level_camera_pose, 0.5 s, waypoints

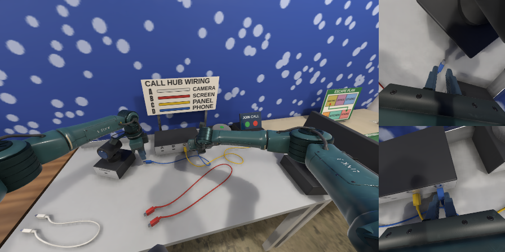R 38 468 515, -12 82 56, 98 0 21, 14. L -222 444 444, 9 100 3, -30 0 95, 21. Base. Camera 504, 0 53 85, 100 0 0
R510617379488582556598500521014 L444611361509600503470500595021 B500500500

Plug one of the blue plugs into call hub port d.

R510617379487582556598500521029
